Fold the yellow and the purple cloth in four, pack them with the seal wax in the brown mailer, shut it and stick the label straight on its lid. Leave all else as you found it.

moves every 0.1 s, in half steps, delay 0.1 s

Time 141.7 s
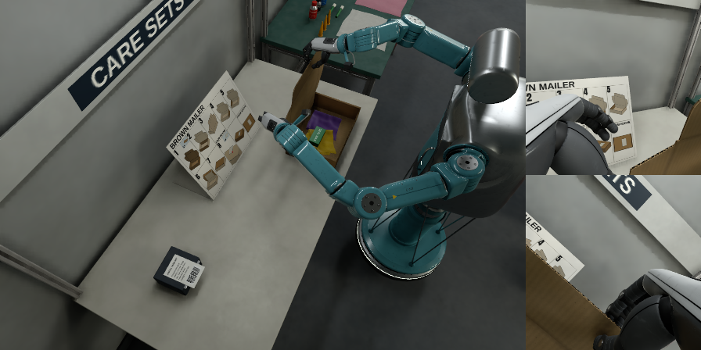C558 R542721507469594516416465543013t515530624i521556626m504559625e632706535 L513735450532571563589500455065t515494624i521413625m504413625e573726366

Rt500505500m500495500
Rt500505500m500495500
Rt500505500m500495500
R504500498504500508500t500502500i500496499m500500499
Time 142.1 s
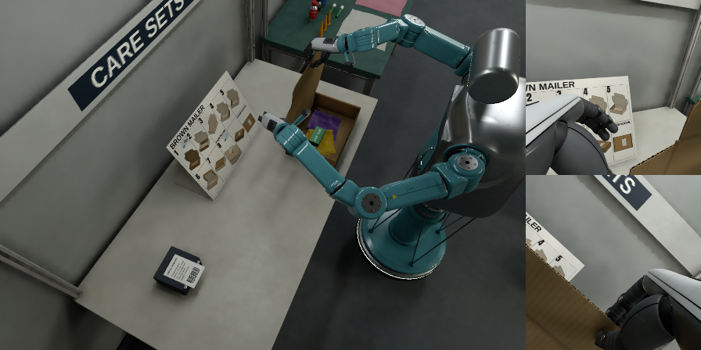C558 R542721507469594516416465543003t516535625i521552626m504553625e632706535 L513735450532571563589500455065t515494624i521413625m504413625e573726366

R516502493516500527500t500506498i500493498m500500499
R527506486522500543500t501510496i499490496m500499498
R533512484525498551500t501512496m500498499e520528537
R533520482525498553500e513532525
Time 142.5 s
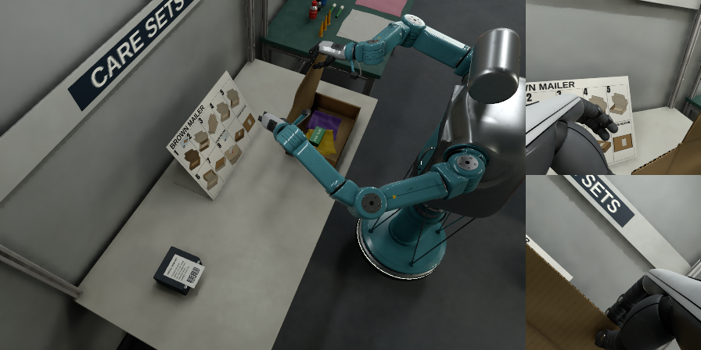C558 R545721506450582526426443537002t516535625i521551626m504552624e634709539 L513735450532571563589500455065t515494624i521413625m504413625e573726366

R535528482527500551500e509538518
R537538482527500551500e502546508
R533550482525500551500e498552500
R527564484525500549500e493558490
